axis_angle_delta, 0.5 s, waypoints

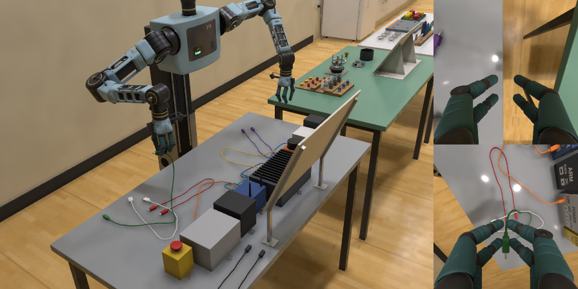R 278 -460 245, 0 -1 -100, 93 -37 0, 3, tips 19 -10 130, 19 9 129, -19 13 131, -19 -13 131. L 297 418 122, 0 0 -100, 0 100 0, 24, tips 19 20 131, 19 -20 131, -19 -21 131, -19 21 131. Base. Camera 1326 -1433 1051, -55 68 -49, 79 61 -6

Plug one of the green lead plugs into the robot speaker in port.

right position: 2.5 13.2 -2.0; rotation: 0.04 0.00 1.00 26.2; gripper: 0.0; thumb: 0.0 1.7 -1.0; index: 0.0 -2.4 -1.6; middle: 0.0 -3.1 -1.8; ring: 0.0 3.1 -1.8
left position: 0.0 0.0 -0.1; rotation: -0.95 -0.31 -0.01 0.3; gripper: 2.5; thumb: 0.0 0.1 0.0; index: 0.0 0.0 0.0; middle: 0.0 -0.1 0.0; ring: 0.0 0.1 0.0
base: 0.0 0.0 0.0
